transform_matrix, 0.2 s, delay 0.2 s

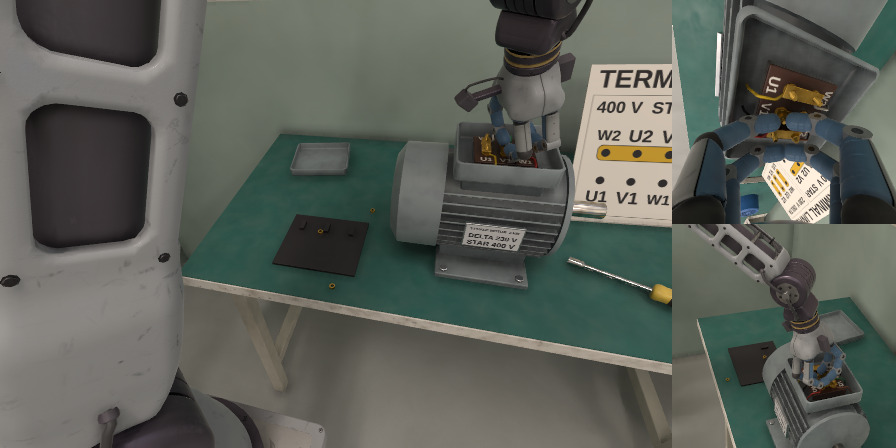R 813 -345 231, 30 -18 -94, 90 37 22, 5, tips 18 -11 130, 18 10 131, -18 7 130, -18 -6 130. Base. Camera 275 -215 535, 70 23 -68, 25 -96 -7
matrix: -0.306 0.904 0.300 0.813 0.911 0.369 -0.184 -0.345 -0.277 0.217 -0.936 0.231; gripper: 0.005; thumb: 0.018 -0.011 0.130; index: 0.018 0.010 0.131; middle: -0.018 0.007 0.130; ring: -0.018 -0.006 0.130
base: 0.000 0.000 0.000

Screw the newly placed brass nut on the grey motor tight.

matrix: -0.026 0.972 0.233 0.808 0.962 0.088 -0.260 -0.346 -0.273 0.218 -0.937 0.231; gripper: 0.000; thumb: 0.018 -0.007 0.129; index: 0.018 0.005 0.128; middle: -0.018 0.003 0.128; ring: -0.018 -0.003 0.128
